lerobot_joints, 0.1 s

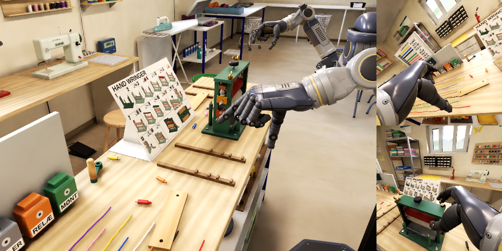R joints 93 59 -37 98 99 -85 12, 411 -417 333, 36 61 -71, 93 -19 32, 62, tips 15 8 124, 24 85 126, 7 85 125, -10 40 66, -21 39 59. L joints 88 80 -60 115 68 -64 24, 490 361 317, 42 0 -91, -91 0 -42, 71, tips 15 12 123, 15 -104 124, 6 -44 75, -10 -40 66, -21 -39 59. Torso joints 606. Base. Camera 524 888 600, 14 -87 -47, -99 -16 0
{"right_j1.pos": 92.6, "right_j2.pos": 59.3, "right_j3.pos": -36.6, "right_j4.pos": 98.4, "right_j5.pos": 98.6, "right_j6.pos": -84.6, "right_j7.pos": 12.1, "right_grip.pos": 64, "right_thumb_x.pos": 15.0, "right_thumb_y.pos": 8.3, "right_thumb_z.pos": 124.2, "right_index_x.pos": 24.1, "right_index_y.pos": 85.1, "right_index_z.pos": 125.6, "right_middle_x.pos": 6.5, "right_middle_y.pos": 85.0, "right_middle_z.pos": 125.0, "right_ring_x.pos": -9.9, "right_ring_y.pos": 40.0, "right_ring_z.pos": 65.8, "right_little_x.pos": -21.4, "right_little_y.pos": 38.9, "right_little_z.pos": 59.4, "left_j1.pos": 87.8, "left_j2.pos": 80.0, "left_j3.pos": -60.4, "left_j4.pos": 114.7, "left_j5.pos": 68.2, "left_j6.pos": -63.8, "left_j7.pos": 24.2, "left_grip.pos": 74, "left_thumb_x.pos": 15.0, "left_thumb_y.pos": 12.2, "left_thumb_z.pos": 123.0, "left_index_x.pos": 15.2, "left_index_y.pos": -104.2, "left_index_z.pos": 124.2, "left_middle_x.pos": 5.9, "left_middle_y.pos": -43.7, "left_middle_z.pos": 74.8, "left_ring_x.pos": -9.5, "left_ring_y.pos": -40.4, "left_ring_z.pos": 65.9, "left_little_x.pos": -21.0, "left_little_y.pos": -38.7, "left_little_z.pos": 59.1, "t1.pos": 605.7, "forward.pos": 0.0, "left.pos": 0.0, "turn_left.pos": 0.0}

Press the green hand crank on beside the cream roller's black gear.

{"right_j1.pos": 91.1, "right_j2.pos": 61.3, "right_j3.pos": -37.9, "right_j4.pos": 103.5, "right_j5.pos": 92.6, "right_j6.pos": -82.0, "right_j7.pos": 12.3, "right_grip.pos": 64, "right_thumb_x.pos": 15.1, "right_thumb_y.pos": 8.3, "right_thumb_z.pos": 124.2, "right_index_x.pos": 24.2, "right_index_y.pos": 84.7, "right_index_z.pos": 125.6, "right_middle_x.pos": 6.6, "right_middle_y.pos": 85.2, "right_middle_z.pos": 125.0, "right_ring_x.pos": -10.0, "right_ring_y.pos": 40.7, "right_ring_z.pos": 65.0, "right_little_x.pos": -21.1, "right_little_y.pos": 39.0, "right_little_z.pos": 59.0, "left_j1.pos": 87.8, "left_j2.pos": 80.0, "left_j3.pos": -60.5, "left_j4.pos": 114.7, "left_j5.pos": 68.2, "left_j6.pos": -63.8, "left_j7.pos": 24.2, "left_grip.pos": 74, "left_thumb_x.pos": 15.1, "left_thumb_y.pos": 11.8, "left_thumb_z.pos": 123.2, "left_index_x.pos": 15.4, "left_index_y.pos": -105.3, "left_index_z.pos": 124.3, "left_middle_x.pos": 5.9, "left_middle_y.pos": -43.7, "left_middle_z.pos": 74.6, "left_ring_x.pos": -9.6, "left_ring_y.pos": -40.4, "left_ring_z.pos": 65.6, "left_little_x.pos": -20.8, "left_little_y.pos": -38.8, "left_little_z.pos": 58.7, "t1.pos": 605.6, "forward.pos": 0.0, "left.pos": -0.1, "turn_left.pos": 0.0}
